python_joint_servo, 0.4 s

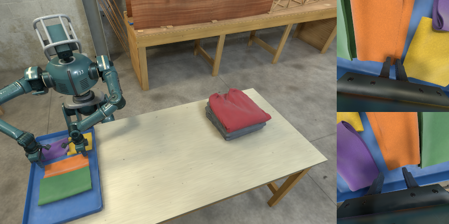R joints 98 53 -119 104 -93 65 -39, 451 -270 868, 4 0 -100, 100 0 4, 50. L joints 83 5 -107 84 -100 71 -8, 437 -39 825, 7 0 -100, -100 1 -7, 15. Torso joints 400. Base. Camera 1325 220 1938, -67 24 -70, 33 94 0
right.servo_j([1.716, 0.929, -2.083, 1.815, -1.615, 1.141, -0.687])
right.gripper.move(0.050)
left.servo_j([1.443, 0.089, -1.874, 1.464, -1.742, 1.238, -0.143])
left.gripper.move(0.015)
torso.move(0.400)
base.move(0.000, 0.000, 0.000)

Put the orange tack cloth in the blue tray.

left.servo_j([1.472, 0.094, -1.849, 1.478, -1.706, 1.273, -0.150])
left.gripper.move(0.034)
